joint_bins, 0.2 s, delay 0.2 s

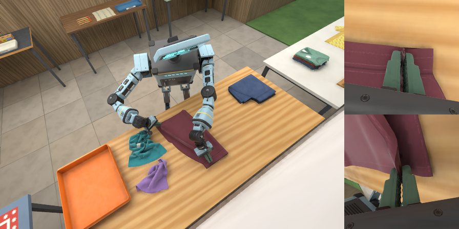R joints 90 50 -60 101 109 -84 21, 460 -176 831, -28 57 -77, 30 -71 -64, 5. L joints 119 -4 -108 29 65 -67 61, 785 146 833, 52 37 -77, 36 -91 -20, 6. Torso joints 340. Base. Camera 1105 -50 1874, -57 -1 -82, 9 99 -8

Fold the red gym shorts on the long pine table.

129 128 128 127 129 127 127 43 128 126 129 124 128 128 126 41 128 128 128 128
